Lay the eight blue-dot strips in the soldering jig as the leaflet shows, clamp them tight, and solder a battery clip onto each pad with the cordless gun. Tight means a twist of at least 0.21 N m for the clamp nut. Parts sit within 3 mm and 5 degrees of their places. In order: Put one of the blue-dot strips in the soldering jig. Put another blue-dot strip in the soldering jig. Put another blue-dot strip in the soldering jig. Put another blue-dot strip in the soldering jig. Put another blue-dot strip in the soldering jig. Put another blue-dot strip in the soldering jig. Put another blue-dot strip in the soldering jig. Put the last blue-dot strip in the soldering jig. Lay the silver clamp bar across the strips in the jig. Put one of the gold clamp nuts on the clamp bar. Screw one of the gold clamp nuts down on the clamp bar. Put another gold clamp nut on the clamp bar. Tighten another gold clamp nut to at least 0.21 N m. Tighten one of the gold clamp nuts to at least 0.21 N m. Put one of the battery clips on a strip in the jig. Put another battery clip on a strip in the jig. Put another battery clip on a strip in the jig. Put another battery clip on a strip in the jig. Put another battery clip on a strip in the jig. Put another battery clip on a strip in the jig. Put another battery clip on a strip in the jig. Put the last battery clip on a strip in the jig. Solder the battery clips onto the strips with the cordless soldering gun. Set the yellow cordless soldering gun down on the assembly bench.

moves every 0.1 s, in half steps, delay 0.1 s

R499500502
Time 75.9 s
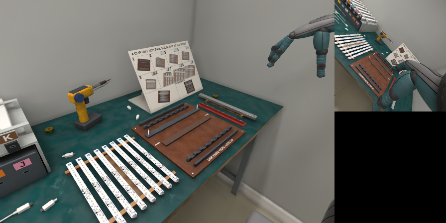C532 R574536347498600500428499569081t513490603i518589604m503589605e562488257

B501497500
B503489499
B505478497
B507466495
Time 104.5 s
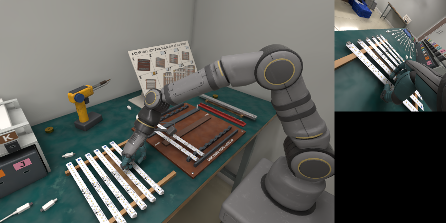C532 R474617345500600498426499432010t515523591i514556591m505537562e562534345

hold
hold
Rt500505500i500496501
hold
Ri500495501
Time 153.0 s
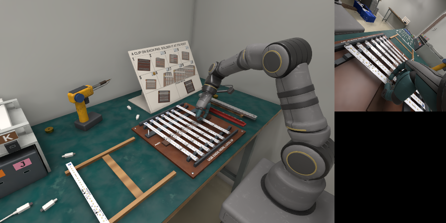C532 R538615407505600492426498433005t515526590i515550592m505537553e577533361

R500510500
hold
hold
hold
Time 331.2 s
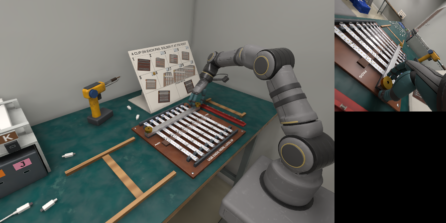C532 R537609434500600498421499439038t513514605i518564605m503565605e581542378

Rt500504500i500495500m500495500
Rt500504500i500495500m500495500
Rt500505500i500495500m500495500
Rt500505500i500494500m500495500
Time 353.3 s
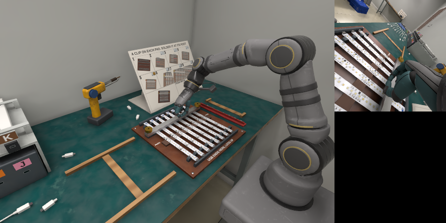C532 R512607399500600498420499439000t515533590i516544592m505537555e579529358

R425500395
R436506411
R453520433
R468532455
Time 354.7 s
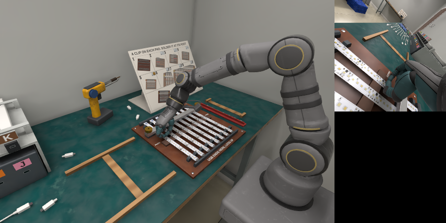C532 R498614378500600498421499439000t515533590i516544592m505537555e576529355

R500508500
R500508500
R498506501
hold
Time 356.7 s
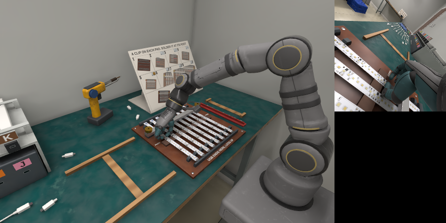C532 R497615378500600498421499439003t515528591i515551592m505536561e576529355

R523452529m500501501
R543462554
R565478579
R582492599
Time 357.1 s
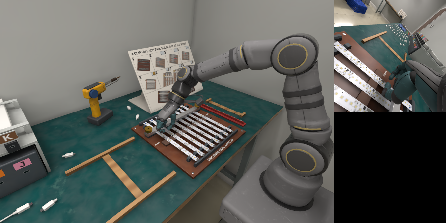C532 R500609381500600498421499439003t515528591i515551592m505536562e578528354

R589498611
R593500616
R595500618
R597498617
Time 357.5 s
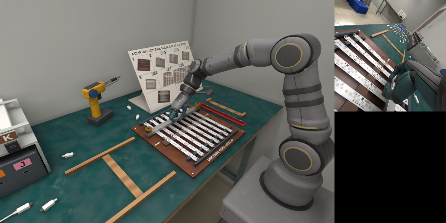C532 R514607399500600498421499439003t515528591i515551592m505537562e581530360

R597498617
R597498617
R597500615
R597500617e505542567
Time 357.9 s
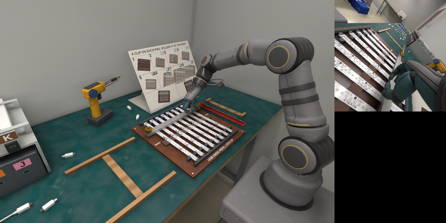C532 R529607417500600498421498439003t515528591i515551592m505537562e582534369

R594500614
R591500611
R578508596
R565522577
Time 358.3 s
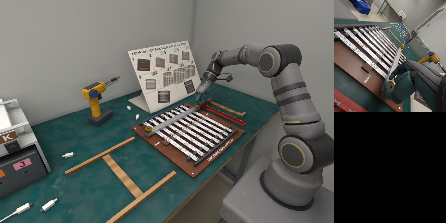C532 R543607435500600498421498439003t515528591i515551592m505537562e584542379

R543534552
R524540531
R510534514
R504522505
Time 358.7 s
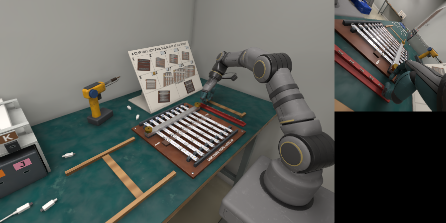C532 R550612443500600498421499439003t515528591i515551592m505537562e585548385

hold
hold
hold
hold
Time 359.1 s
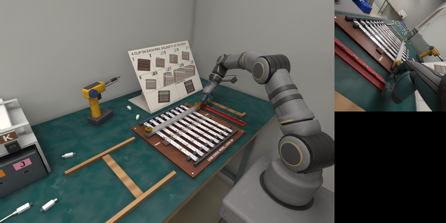C532 R551614443500600498421499439003t515528591i515551592m505537562e585548385

R501502498
R505506496
R507512494
R509516495
R505516496
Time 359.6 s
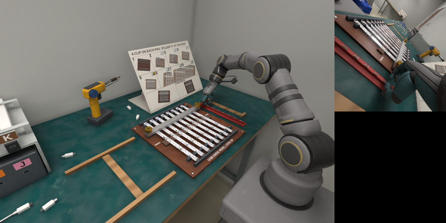C532 R551615443500600498421499439003t515528591i515551592m505537562e586548385

R503512497
hold
R500504500
hold
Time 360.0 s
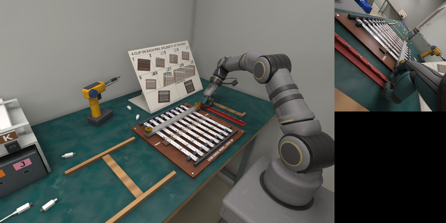C532 R552617442500600498421499439003t515528591i515551592m505537562e586548385

hold
R500500500
hold
Rt499503500i500497500
Rt500505500i501495500
hold
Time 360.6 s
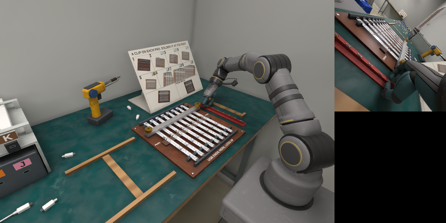C532 R552617442500600498421499439002t515529591i515550592m505537562e586548385

Rt500504500i501495500
Rt500503500i501495500
Rt500499499i500499499
Rt500501498i500497497m500500499
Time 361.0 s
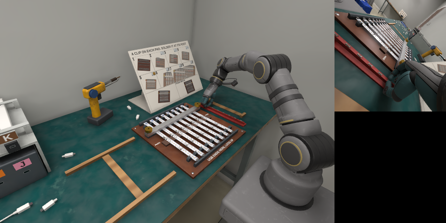C532 R552617442500600498421499439000t515533591i516546593m505537562e586548385

Rt500502498i500496497m500500497
hold
Rm500500497
R501498502t501503499m500500497
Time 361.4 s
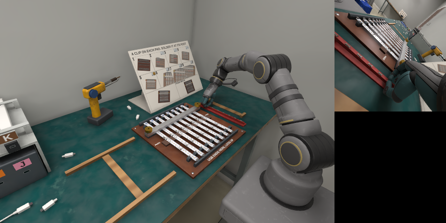C532 R552617442500600498421499439000t515532590i516546592m505537560e586548385

R501492502
R501482502m500500497
R500466500
R499452496i501496498m500500498
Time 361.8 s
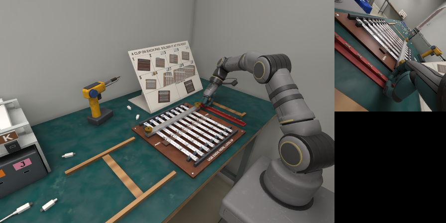C532 R552616442500600498421499439000t515533590i516545591m505537556e586547385

R484450480m500500498
R468454462t500503498
R445468435
R429482415
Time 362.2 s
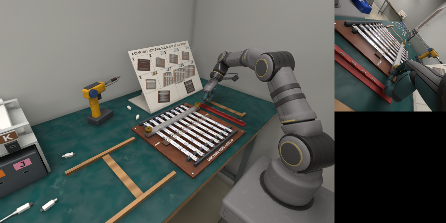C532 R549609439500600498421499439000t515533590i516545591m505537554e585542380

R415492398
R408496387
R405498382
R404500380
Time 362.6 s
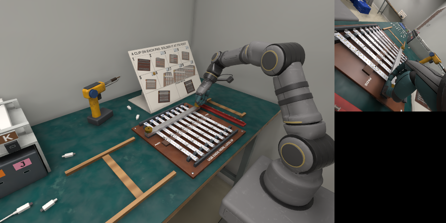C532 R536607424500600498420499439000t515533590i516545591m505537554e583534369

R404500380
R404500380
R405498382
R408498386
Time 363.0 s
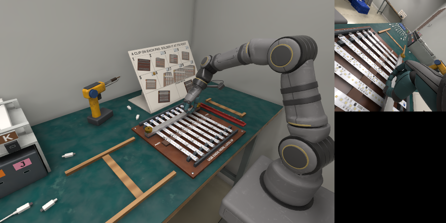C532 R521608406500600498420499439000t515533590i516545591m505537554e582529360

R414498394
R422502404
R438514425
R454528445
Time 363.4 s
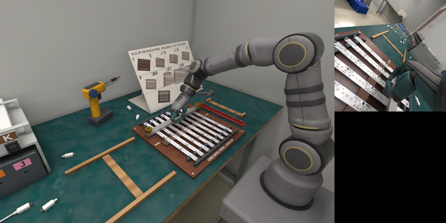C532 R508608389500600498421499439000t515533590i516545591m505537554e580528355

R474534468
R487534485
R496524495
R500514500
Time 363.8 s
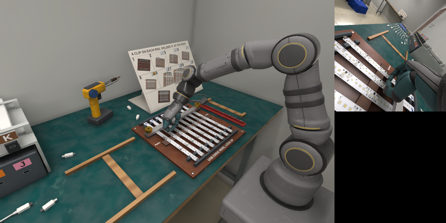C532 R504612384500600498420499439000t515533590i516545591m505537554e578529356

hold
Rt500504498i500498500
hold
hold
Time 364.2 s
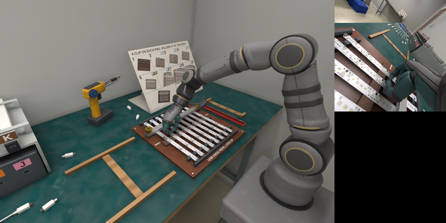C532 R504614384500600498421499439000t515533590i516545591m505537554e578529356

R500502500
R500504500
R498508499
R498510499
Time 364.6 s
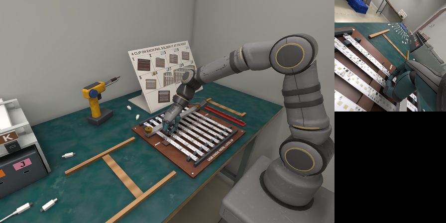C532 R504614384500600498421499439000t515533590i516545592m505537554e578529356

R498510501
R500508500
hold
hold
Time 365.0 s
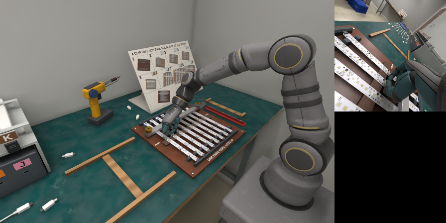C532 R503616384500600498421499439000t515533590i516545592m505537554e578529356

hold
Rt500502499i500499500
Rt501500500i500499500
Rt500499500i500501500
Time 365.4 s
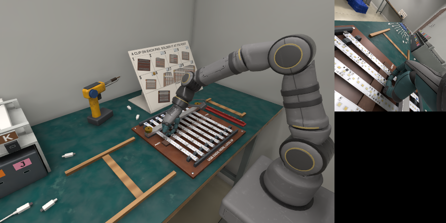C532 R503616384500600498421499439000t515533590i516545592m505537554e578529356

Rt500498500i500502500
Rt500497500i500503500
Rt500496500i500504500
Ri499505500m500500502
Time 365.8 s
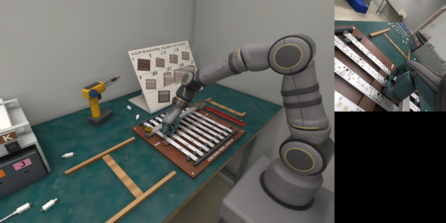C532 R503616384500600498421499439000t515531590i516547592m505537554e578529356

Rm500500505
Rm500499506
Rm500500505
R501494502m500499503
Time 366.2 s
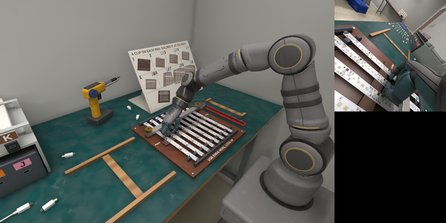C532 R503616384500600498421499439003t515528590i515551592m505536559e578529356

R501484502m500500502
R504468505m500500502
R510452512
R527450527
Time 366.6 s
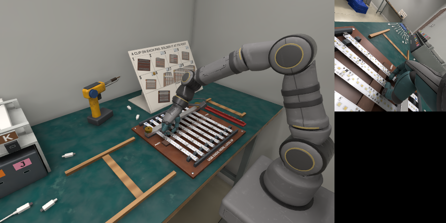C532 R503613384500600498421499439003t515528590i515551592m505536562e579528355

R551462552
R575480578
R592492598
R603498607
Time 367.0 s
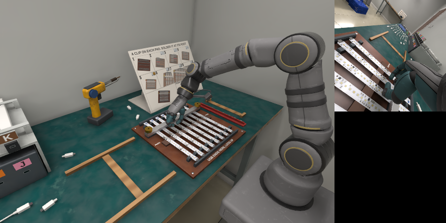C532 R511608392500600498421499439003t515528590i515551592m505536562e582528356

R608500610
R610500611e506518542
R610500609
R610500609
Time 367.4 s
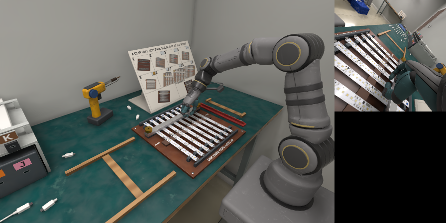C532 R527607408500600498421498439003t515528590i515551592m505536562e583530362

R610498611
R608498610
R603500607
R590510592
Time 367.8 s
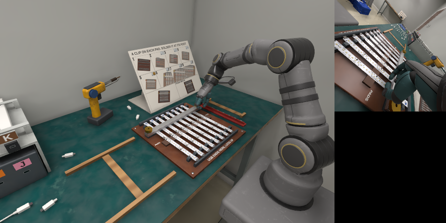C532 R544607425500600498421498439003t515528590i515551592m505536562e585535372

R572522575
R549534552
R528540531
R513534515
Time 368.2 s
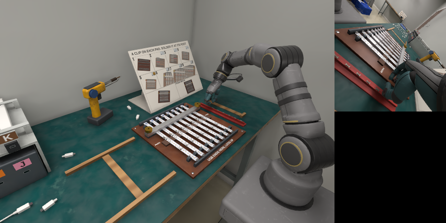C532 R555610436500600498421498439003t515528590i515551592m505536562e587542380

hold
hold
hold
hold
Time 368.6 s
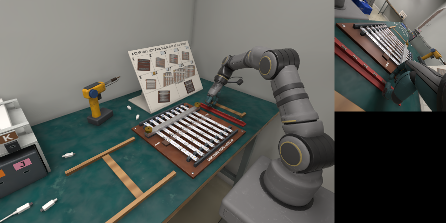C532 R556614438500600498421499439003t515528590i515551592m505536562e587543381

hold
R502504499
R503508497
R505512496
R507514494
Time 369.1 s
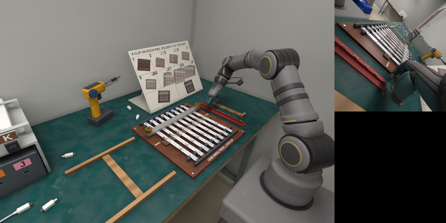C532 R556615437500600498421499439003t515528590i515551592m505536562e587542381

R505514496
R503512497
R502508499
hold
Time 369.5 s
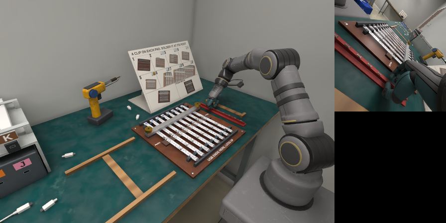C532 R557617437500600498421499439003t515528590i515551592m505536562e587542381

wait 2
Rt500502500i501497499
Rt500504500i501494499
Ri501495500
Rt500504500i500495500
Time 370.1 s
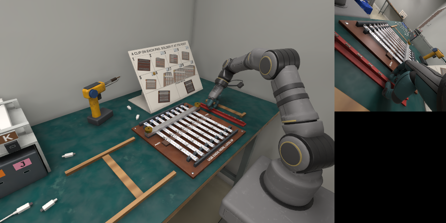C532 R557617437500600498421499439000t515530590i516548591m505536562e587543381

Ri499500500
Rt500503500
Rt500499500i500498499
Rt500501498i501495497m500500498
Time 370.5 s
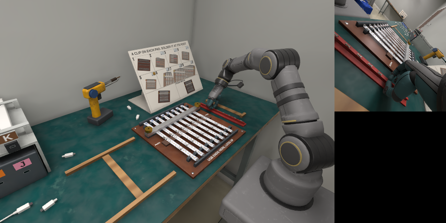C532 R557617437500600498421499439000t515533590i515547592m506536562e587543381

Rm500500497
Rt500502499i501495498
Rm500500497
R501492502m500500497
R502484501
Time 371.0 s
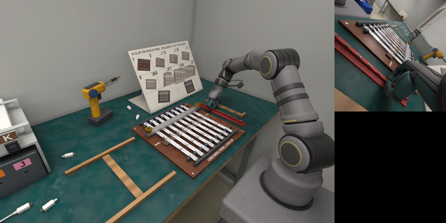C532 R557617437500600498421499439000t515533590i516546592m506536559e587542381

R500466500m500500497
R497452497t501503499
R480448481m500500498
R461454459m500501498
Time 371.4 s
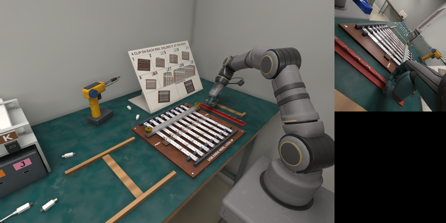C532 R557612437500600498420499439000t515533590i516544591m506536556e588541379

R434470434i500497499
R416482412
R401492398
R393496392
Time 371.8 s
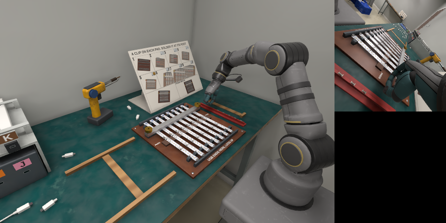C532 R547607427500600498420499439000t515533590i516544592m506537554e586534370

R390500389
R390500389
R390500389
R392500390
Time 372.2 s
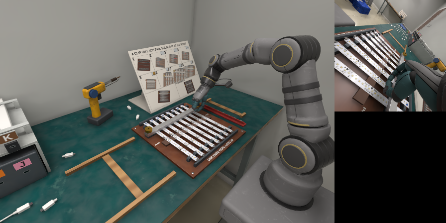C532 R530607410500600498421499439000t515533591i516544592m506537554e584529361

R398500397
R410502408
R429514429
R447528447
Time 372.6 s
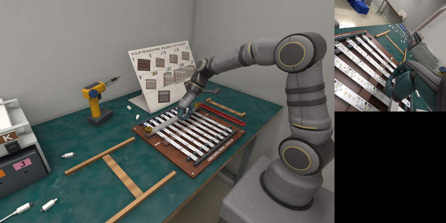C532 R515608394501600498421499439000t515533591i516544592m506537554e582528356

R468536470
R485536484
R496526495
hold
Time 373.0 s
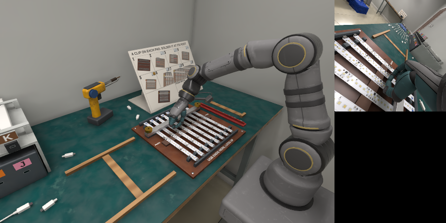C532 R509613389500600498421499439000t515533591i516544592m506537554e580529356

hold
hold
hold
R501502502t500504497
R501504502
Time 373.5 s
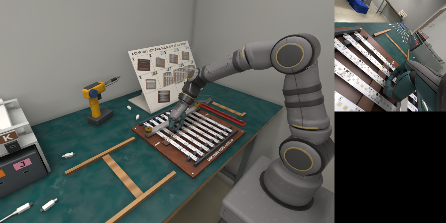C532 R509614389500600498421499439000t515533591i516544592m506537554e580529357

R499508502
R499508502
R499508502
R501506502
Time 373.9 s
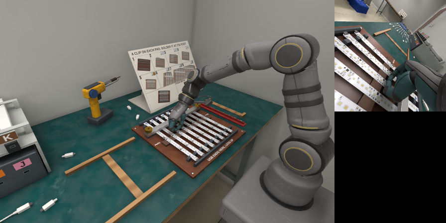C532 R509615389500600498421499439000t515533590i516544591m506537554e579529357

hold
hold
Rt500503498i500499499
Rt500501500i500499500
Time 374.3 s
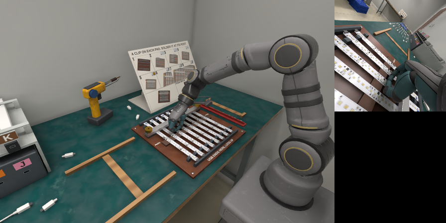C532 R509616389500600498421499439000t515533590i516544591m506537554e579529357

Rt500499500i500501500
Rt500498500i500501500
Rt500497500i500502500
R500500500t500497500i499503500
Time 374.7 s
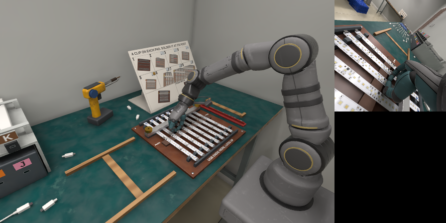C532 R509616389500600498421499439000t515531590i516545591m506537554e579529357

Rt500497500i499505500m500500501
Rm500499503
Rm500499504
Ri500502500m500500505
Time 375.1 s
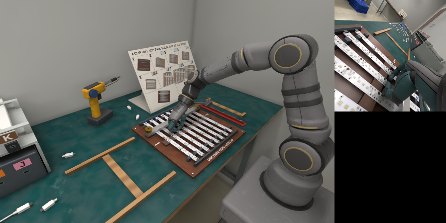C532 R509616389500600498421499439002t515529590i515550591m506536556e579529357

R501498502m500500505
R501490502
R503478503m500500503
R514466511
